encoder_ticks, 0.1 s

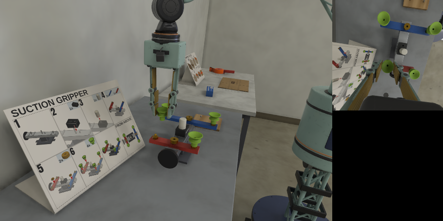R joints 58 46 90 -1 46 122, 482 -722 199, -2 1 -100, -1 100 1, 43. Torso joints 240. Base. Camera 1179 -485 500, -88 -28 -38, -33 94 6
2705,2567,3068,2038,2569,3441,43,240,0,0,2048

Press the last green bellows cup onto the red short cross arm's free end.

2695,2587,3052,2047,2554,3443,42,240,0,0,2048
